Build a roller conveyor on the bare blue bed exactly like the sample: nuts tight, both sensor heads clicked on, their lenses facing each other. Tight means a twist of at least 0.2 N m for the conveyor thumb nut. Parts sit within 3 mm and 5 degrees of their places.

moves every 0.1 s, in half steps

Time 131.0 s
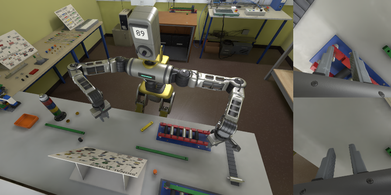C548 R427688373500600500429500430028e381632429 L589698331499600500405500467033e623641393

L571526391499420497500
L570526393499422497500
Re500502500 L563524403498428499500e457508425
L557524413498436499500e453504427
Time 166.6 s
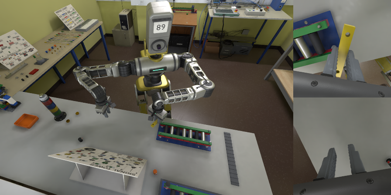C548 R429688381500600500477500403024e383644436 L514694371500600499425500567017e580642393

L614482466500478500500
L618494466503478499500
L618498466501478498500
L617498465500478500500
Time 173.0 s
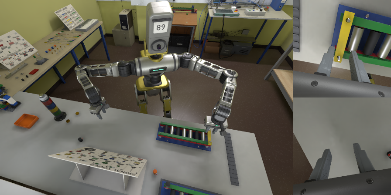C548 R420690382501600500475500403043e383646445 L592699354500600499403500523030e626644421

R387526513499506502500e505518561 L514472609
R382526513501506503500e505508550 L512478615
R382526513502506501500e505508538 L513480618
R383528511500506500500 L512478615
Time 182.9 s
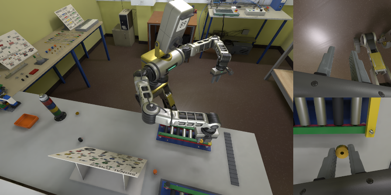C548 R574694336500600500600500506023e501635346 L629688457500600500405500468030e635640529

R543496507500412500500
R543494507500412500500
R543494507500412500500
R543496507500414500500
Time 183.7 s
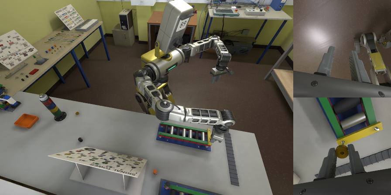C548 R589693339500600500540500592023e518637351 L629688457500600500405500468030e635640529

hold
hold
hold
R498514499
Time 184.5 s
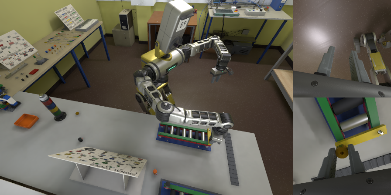C548 R589698339500600500539500592023e518639351 L629688457500600500405500468030e635640529

R500514500
R500512500
R500512500
R500508500
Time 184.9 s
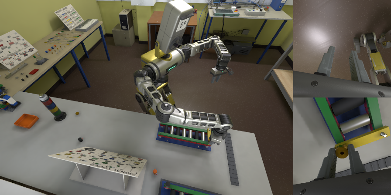C548 R589701339500600500539500592023e519641351 L629688457500600500405500468030e635640529

R500502500
hold
hold
R500502500500548500500
R500502500500598500500
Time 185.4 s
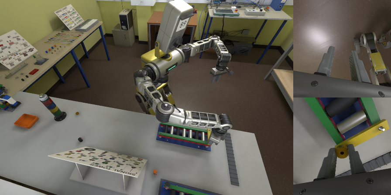C548 R589701339500600500561500579023e518641351 L629688457500600500405500468030e635640529

R500502500501614498500e498494499
R500502500501614498500
R500502500500616500500
R500502500500616500500
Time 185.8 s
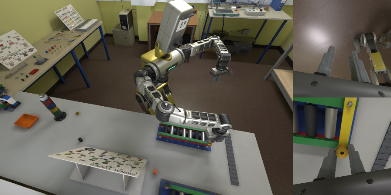C548 R589701339500600500600500503023e518640351 L629688457500600500405500468030e635640529

R500502500500616500500
R500502500500616500500
R500502500500614500500
R500502500500614500500e502494501
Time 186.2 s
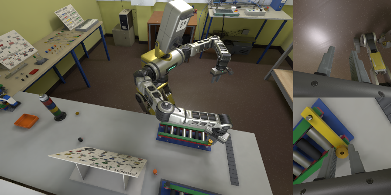C548 R589701339500600500566500425023e519640351 L629688457500600500405500468030e635640529

R500502500500616500500
R500502500500616500500
R500502500500616500500
R500502500501616498500
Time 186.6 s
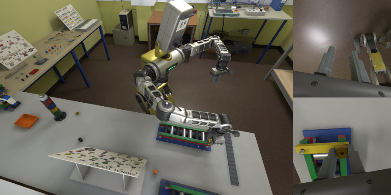C548 R589701339500600500483500402023e519639352 L629688457500600500405500468030e635640529

R500502500501614498500
R500502500500614500500e499490502
R500502500502616501500
R500502500502616501500
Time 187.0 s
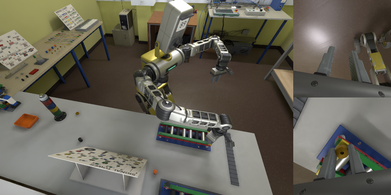C548 R589701339500600500413500451023e519637352 L629688457500600500405500468030e635640529

R500502500500616500500
R500502500500616500500
R500502500500616500500
R500502500500614500500
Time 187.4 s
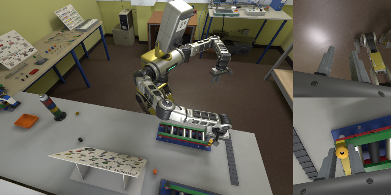C548 R589701339500600500407500537023e519636352 L629688457500600500405500468030e635640529

R500502500500614500500
R500502500500616500500
R500502500501616498500e500490500
R500502500500608500510
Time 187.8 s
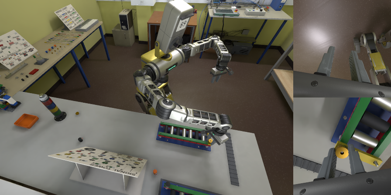C548 R589701339501600500469500595024e519635352 L629688457500600500405500468030e635640529

R500502500500566500500
R500500500500522500500
hold
R500500500500492500500
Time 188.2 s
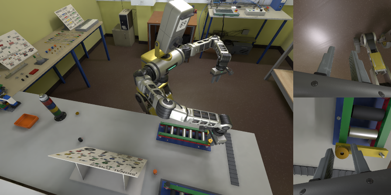C548 R589702339500600500488500599033e519634352 L629688457500600500405500468030e635640529

R500500500500450500500
R500500500500406500500
R500500500500386500500
R501500498500382500500
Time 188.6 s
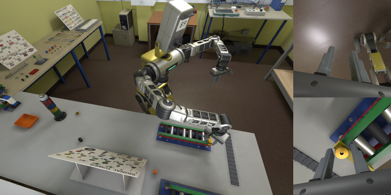C548 R589702339500600500426500567033e519636352 L629688457500600500405500468030e635640529

R501500498500384500500
R500500500500384500500
R499500502500382500500
R500500500500382500500
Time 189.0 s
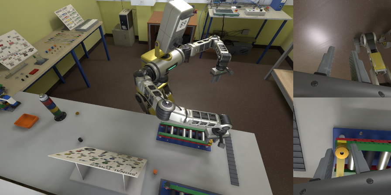C548 R589702339500600500401500484033e519637352 L629688457500600500405500468030e635640529

R500500500500384500500
R500500500500384500500
R500500500500384500500
R500500500500384500500
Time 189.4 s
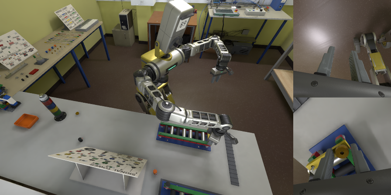C548 R589702339500600500451500413033e519638352 L629688457500600500405500468030e635640529

R500500500500384500500
R500500500500382500500e497494501
R500500500500382500500
R502500501500384500500
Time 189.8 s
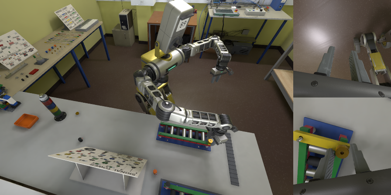C548 R589701339500600500538500407033e519638352 L629688457500600500405500468030e635640529

R500502500500384500500
R500500500500384500500
R500500500500384500500
R500500500500382500500
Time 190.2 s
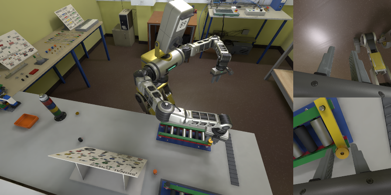C548 R589702339500600500596500471033e519639351 L629688457500600500405500468030e635640529

R500500500500382500500
R500500500500384500500
R500500500500384500500
R500500500499384502500
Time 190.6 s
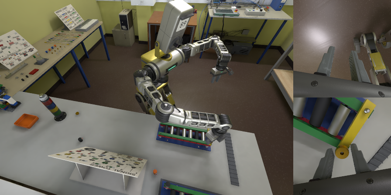C548 R589702339501600500582500557033e518640351 L629688457500600500405500468030e635640529

R500500500499384502500
R500500500500390500500
R500500500500432500500
R500500500500478500500
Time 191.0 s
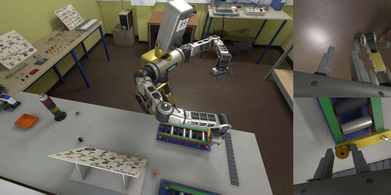C548 R589702339500600500532500595033e518641351 L629688457500600500405500468030e635640529

hold
hold
R500500500500500500466
hold
hold
